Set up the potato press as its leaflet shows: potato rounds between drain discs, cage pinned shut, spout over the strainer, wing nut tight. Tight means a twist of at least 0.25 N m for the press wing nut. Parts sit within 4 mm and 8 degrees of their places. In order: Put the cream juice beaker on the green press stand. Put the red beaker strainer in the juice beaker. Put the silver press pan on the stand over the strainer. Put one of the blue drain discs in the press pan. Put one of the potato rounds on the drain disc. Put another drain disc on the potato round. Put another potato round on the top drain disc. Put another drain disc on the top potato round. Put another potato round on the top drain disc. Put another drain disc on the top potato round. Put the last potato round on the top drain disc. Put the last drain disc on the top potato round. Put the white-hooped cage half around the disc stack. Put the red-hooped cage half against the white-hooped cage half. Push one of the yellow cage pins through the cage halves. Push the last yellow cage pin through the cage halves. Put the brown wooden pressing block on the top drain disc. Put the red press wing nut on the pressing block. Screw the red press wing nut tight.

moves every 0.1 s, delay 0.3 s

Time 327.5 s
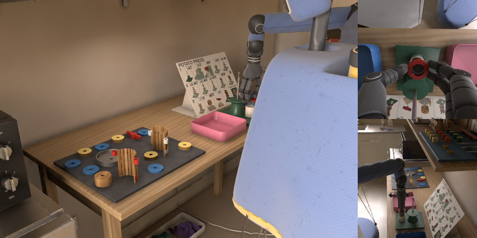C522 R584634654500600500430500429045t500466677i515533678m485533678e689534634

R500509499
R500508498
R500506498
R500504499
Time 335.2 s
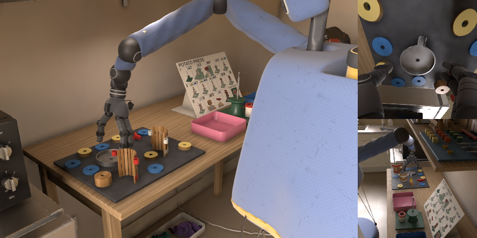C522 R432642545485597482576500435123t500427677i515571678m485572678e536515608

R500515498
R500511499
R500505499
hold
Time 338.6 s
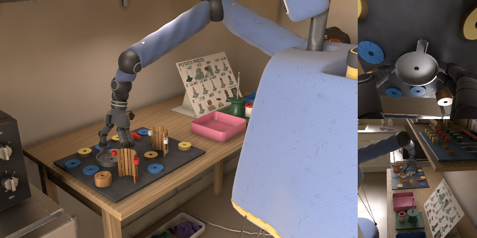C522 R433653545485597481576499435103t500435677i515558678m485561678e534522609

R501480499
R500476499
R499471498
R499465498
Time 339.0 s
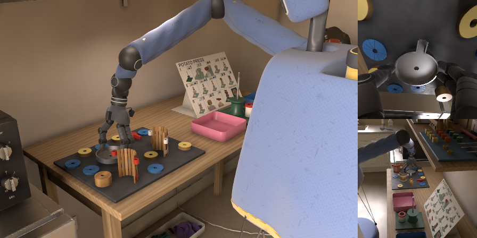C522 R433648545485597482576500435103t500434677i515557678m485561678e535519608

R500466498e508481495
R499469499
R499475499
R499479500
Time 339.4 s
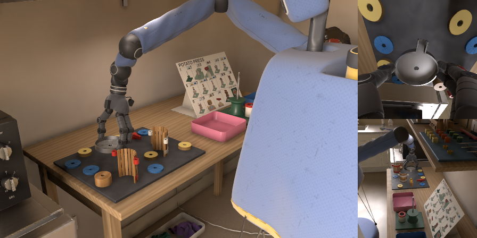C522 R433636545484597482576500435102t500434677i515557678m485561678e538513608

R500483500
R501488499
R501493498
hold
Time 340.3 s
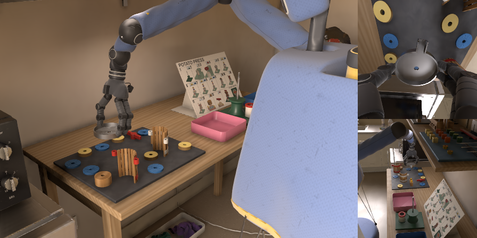C522 R433624545485597482576500435102t500434677i515557678m485561678e542505606

R512498502500502500500
R521497505500504501500
R527495506500505500500e522495514
R534494508500507500500e527494517
R539494509500508500500e532495519
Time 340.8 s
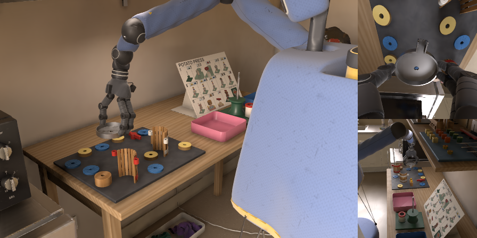C522 R436624546484597482575500434102t500434677i515557678m485561678e544505607

R544495511500508500500e536497522
R546495513500509499500e538497521
R544494514500509499500e538497520
R542494515500509499500e538498518
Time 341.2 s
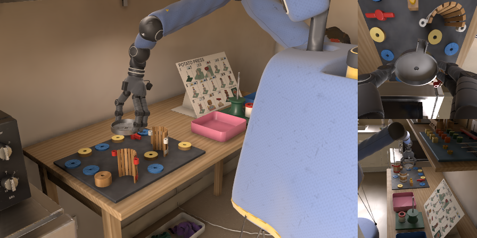C522 R451623550481597484567501426102t500434677i515557678m485561678e556502614

R541493517500510499500e541497517
R541491521500512499500e544497516
R541490523500513499500e546498516
R540490523500513499500e545499514
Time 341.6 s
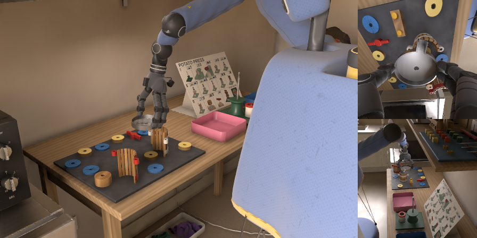C522 R469621557479597487557501418102t500434677i515557678m485561678e572500623

R539491524500514499500e546499512
R538490524500514499500e546499510
R538490524500514499500e547500509
R539490524500514499500e548502508
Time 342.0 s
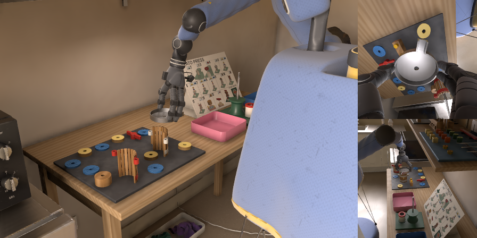C522 R486617567477597490541500409102t500434677i515557678m485561678e591499629

R538490523500513499500e548502506
R538490523501514499500e548503504
R538489524501514499500e549504502
R539489525500514499500e551506502
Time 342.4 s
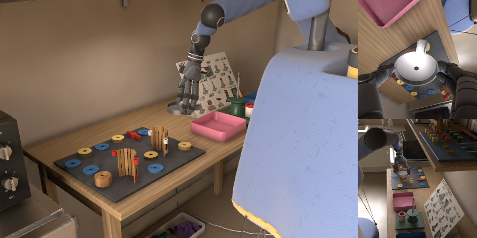C522 R502614578476597495521500402102t500434677i515557678m485561678e611499633

R539488526500514499500e552507501
R539488526501514499500e550508499
R538488526501514499500e549509497
R537488526501514499500e548510496
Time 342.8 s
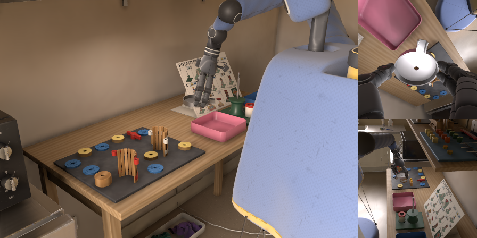C522 R518610589475597499501499400102t500434677i515557678m485560678e633500635

R537489525500513499500e547513496
R539490524500514499500e548515495
R538489523501514499500e545515494
R537489524501514499500e541517493
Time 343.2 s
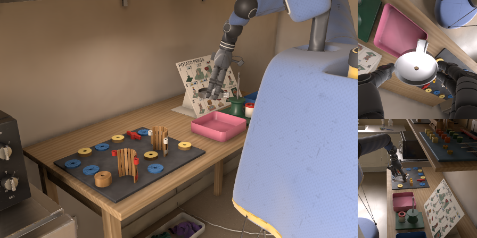C522 R534606601476597504481500402102t500434677i515557678m485560678e653504634

R534490526501512499500e539518494
R533492529501510499500e537520495
R533492531501509499500e536523494
R535491531501508499500e536525493
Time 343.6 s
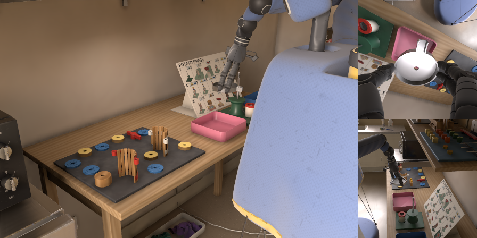C522 R550602612477597509462499407102t500434677i515557678m485560678e672510631

R536493530500508499500e534527493
R535493530501509499500e532525493
R532495529501508499500e528517489
R530494527501507499500e526507485
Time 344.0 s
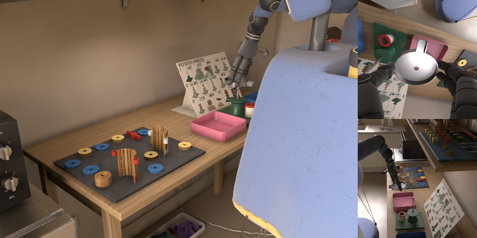C522 R564600625478597511451499413102t500434677i515557678m485560678e688519629

R527494524501507499500e523500483
R523493520501506499500e519498484
R518494516501505499500e514498487
R513494511501503499500e510499491
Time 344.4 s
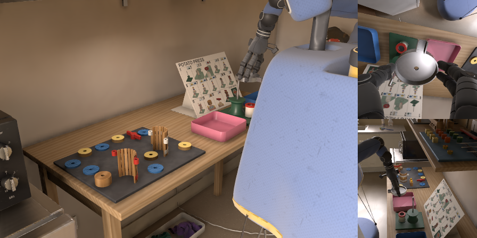C522 R578598637479597513442499419102t500435677i515557678m485560678e701527624

R507496506501502499500e505500495
hold
hold
hold
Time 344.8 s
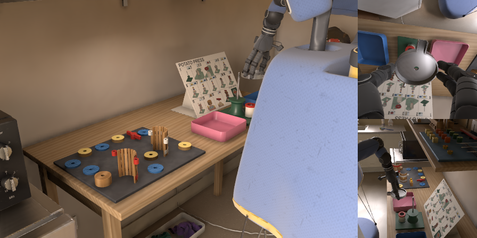C522 R585597644481597515437499422102t500435677i515557678m485560678e707525619

hold
R499497501
R497496504501500500500
R495495508
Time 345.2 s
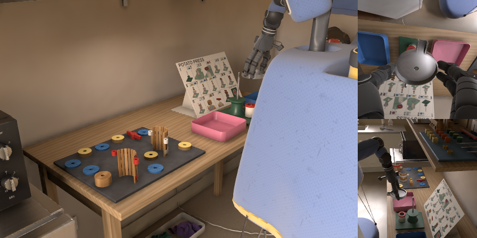C522 R585597644481597515437500423102t500435677i515557678m485560678e707524618

R493495511501500501500e497505506
R491496516501500501500e495509509
R489497519e491510511
R486499521e488506512
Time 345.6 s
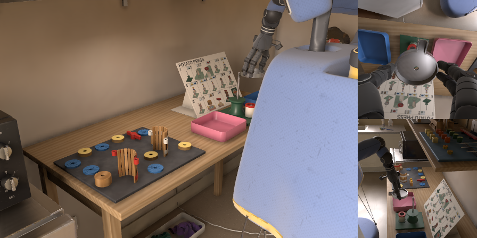C522 R584596647481597516437500423102t500435677i515557678m485560678e706523619

R483498523e486499510
R483498522e486494508
R486498520e488495506
R489497517e491496505
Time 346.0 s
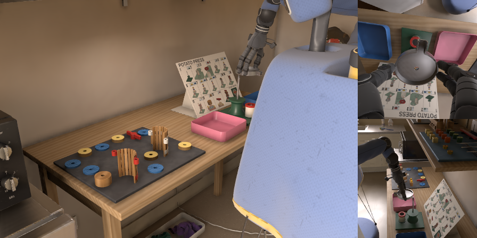C522 R578596656481597516437500423102t500435677i515557678m485560678e701525623

R492499513e494500504
R495502507e498503503
R498503503e501505502
R499501500e503505501
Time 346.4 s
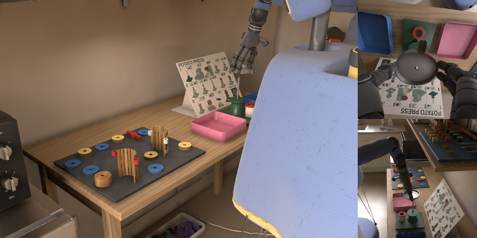C522 R573596664481597516437500423102t500435677i515557678m485560678e694520625

R500499499501500501500e503505500
hold
R500498498
hold
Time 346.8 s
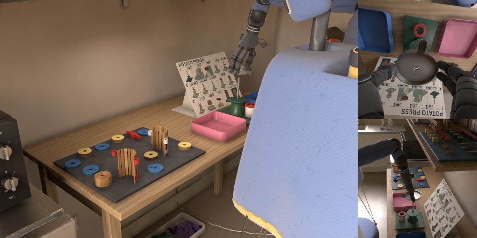C522 R572597666480597516437500423102t500435677i515557678m485560678e693521626

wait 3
R500498499
R499499500
R499502500
R499504499
R500505499
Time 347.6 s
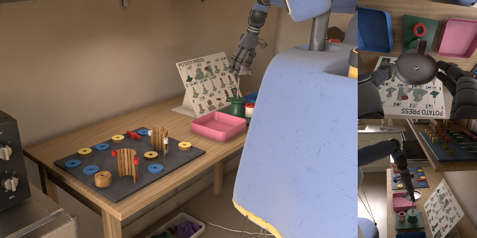C522 R572598666480597517437500423102t500435677i515557678m485560678e694521626

R500505499
R500505499
R500504498
R500503498
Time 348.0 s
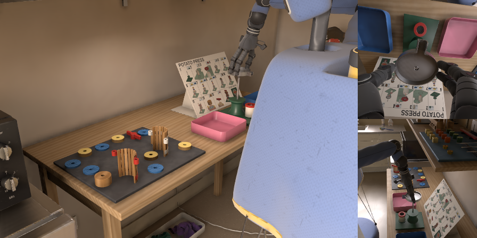C522 R572600667480597517437500423102t500435677i515557678m485560678e693522627

R499502498
hold
R500498499
hold
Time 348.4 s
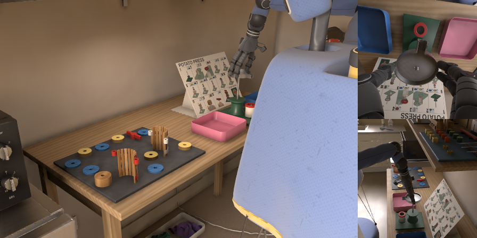C522 R572602667480597517437500423102t500435677i515557678m485560678e694523627

hold
hold
hold
R499500498t500522499i500477498m500486499
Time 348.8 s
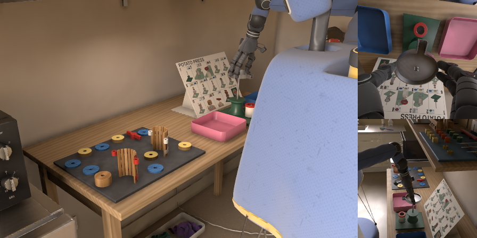C522 R572603667480597517437500423102t500435677i515557678m485560678e694524627

R499503498t500522499i500474498m500492499
R499507498i500473497m500494499
R499511498
R499515498e501507503
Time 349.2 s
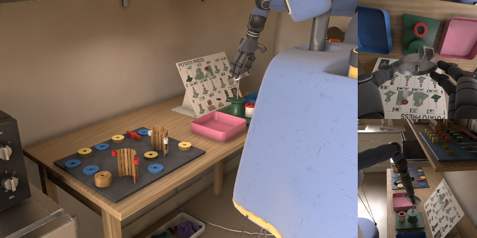C522 R572603667480597517437500423087t500440677i515557678m485543678e694524627

R499520499e501508503
R499521498
R500522498
R500522498
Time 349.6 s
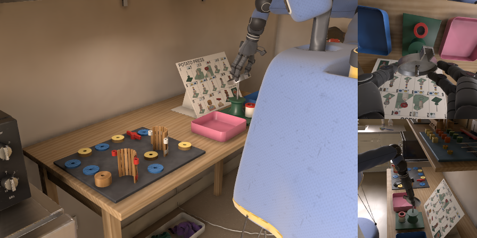C522 R572607667480597517437501423084t500441677i515557678m485537677e694525628

R500521499e503519506
R499520499e502523507
R499520499
R499520499
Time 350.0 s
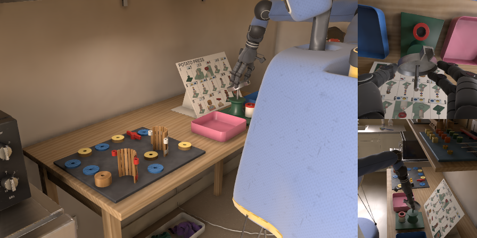C522 R572616667480597517437501423084t500441677i515557678m485537677e694529630

R500518499
R500517499
R499513500
R498511500
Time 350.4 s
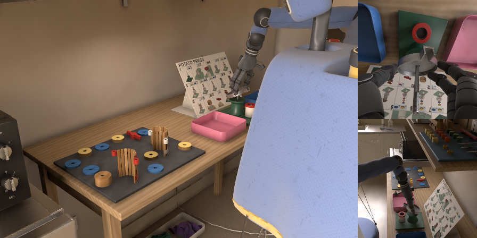C522 R572624667480597517437500423084t500441677i515557678m485537677e694535632

R497509501i500474498
hold
Rt500523498i500475499
hold
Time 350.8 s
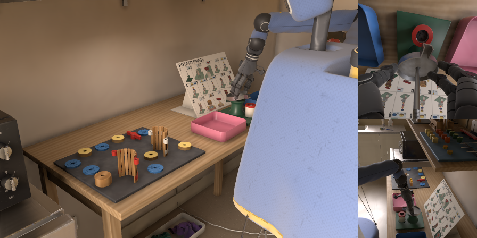C522 R573630667480597517437500423084t500441677i515558678m485537677e695537632

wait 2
R495502500t500517499i500481499
Rt500506500i500493500
Rt500499500i500501500m500501500
Rt500499500i500502500m500502500
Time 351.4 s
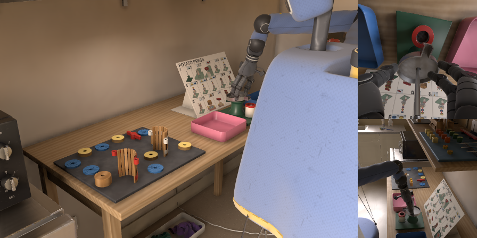C522 R573631667480597516437500423084t500442676i515559678m485537677e695538633

R497500500500500500500t500499500i500503500m500504500
Rt500499500i500503500m500505500
Rt500490501i500511501m500521501
Rt500484500i500517500m500531501
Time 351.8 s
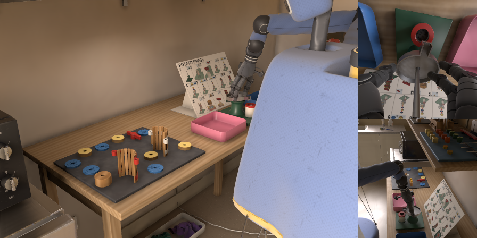C522 R572632667480597517437500423090t500437676i515561677m485538677e694538633

R501498498t500485500i500513500
Rt500496500i500503500m500527500
Rt500504500i500495500m500530498
Ri500494500m500533497
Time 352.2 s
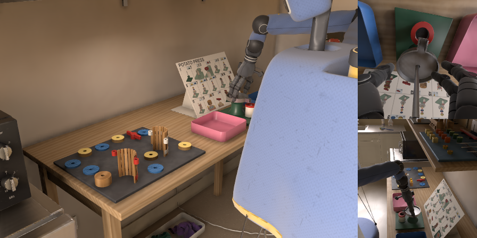C522 R572631667480597517437500423110t500428677i515572678m485548678e694538633

Rm500536495
Rt500501500m500539494
Rm500542492
Rm500545491
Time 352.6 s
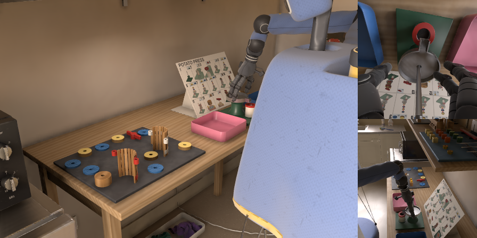C522 R572631668480597517436500423115t500426677i515573678m485553679e695538633

Rm500548489
Rm500550488
Rm500552486
Rm500553485
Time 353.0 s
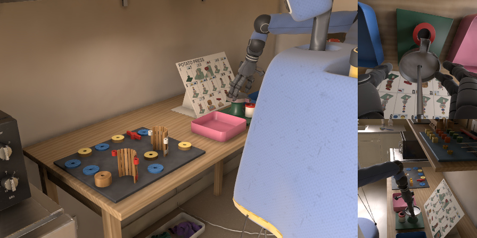C522 R573631668479596516436499423115t500427677i515572678m485555679e695538632

Rm500555483
Rm500556482
Rm500557481
Rm500558480
Rm500559480
Rm500558480
hold
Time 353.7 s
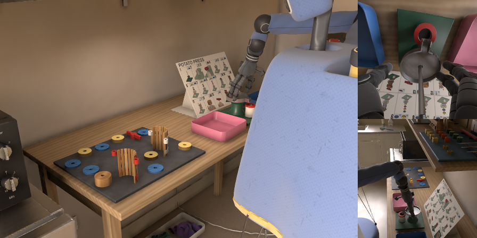C522 R573631669480596517436500423116t500427677i515572678m485558679e695538632

Rm500488504
Rm500466513
Rm500465513
Rm500478507
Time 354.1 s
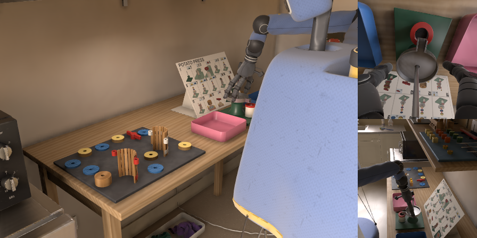C522 R571632667480597516436500423142t500427677i515572678m485610664e694538633

hold
hold
Rm500498500
hold
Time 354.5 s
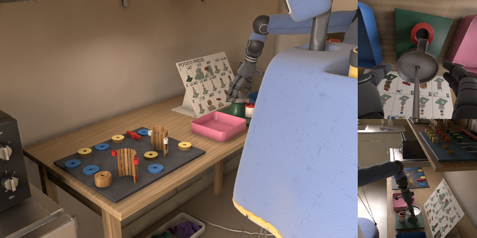C522 R572632667480597517437500423125t500427677i515572678m485576677e694538633

hold
hold
R504492496
R509485491500500499500
R515480484499500498500e513501492
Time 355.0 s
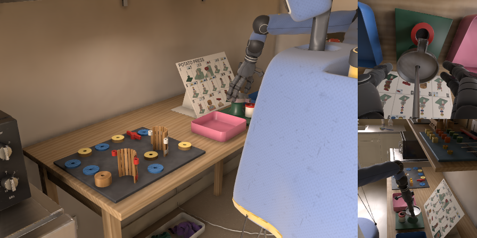C522 R572632667480597517437500423123t500427677i515572678m485571678e694538633

R519479477498500497500e515501491
R519482468497499496500e514502492
R513487462496497495500e506497495
R493495461496493495500e487484503
